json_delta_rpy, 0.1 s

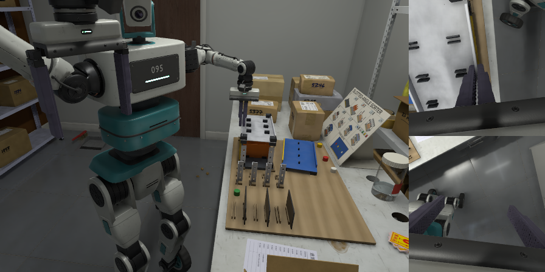R 371 -347 489, 0 0 -100, 0 -100 0, 128. L 195 456 168, 0 0 -100, -85 -53 0, 5. Base. Camera 833 -583 684, -58 69 -44, 77 64 1

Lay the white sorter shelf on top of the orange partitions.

{"left": {"position": {"x": -0.4, "y": -0.5, "z": -5.0}, "rotation": {"roll": 0.3, "pitch": -0.4, "yaw": 0.0}, "grip": 0.00}}
